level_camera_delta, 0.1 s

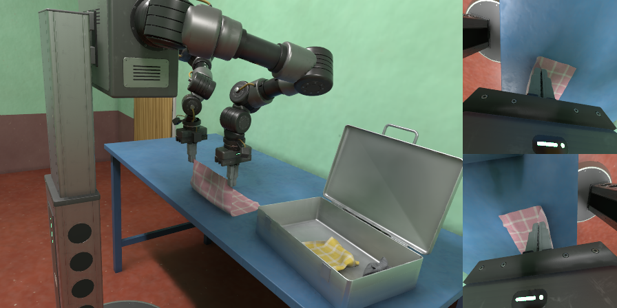R 33 417 1062, 2 100 6, -82 5 -57, 1. L -120 417 1281, 5 100 3, 80 -5 60, 2. Base. Camera 541, 2 29 96, 100 -8 0

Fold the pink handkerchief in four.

R498502498499500500499 L498503498500500500498 B500500500
